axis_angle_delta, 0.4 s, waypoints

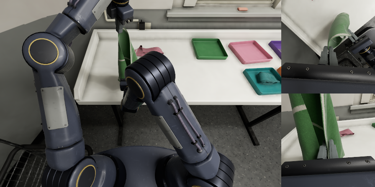R 554 48 197, 99 -1 -12, -1 -100 0, 5. L 589 93 430, 21 16 -97, -76 -59 -26, 2. Base. Head 0 56. Camera 45 1 749, 56 0 -83, 0 -100 0

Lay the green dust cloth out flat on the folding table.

right position: -0.5 0.0 -2.8; rotation: -0.06 1.00 -0.01 0.8; gripper: 0.8
left position: 0.0 0.0 0.0; rotation: -0.26 -0.23 0.94 0.1; gripper: 0.0
base: 0.0 0.0 0.0
head: -0.1 0.0
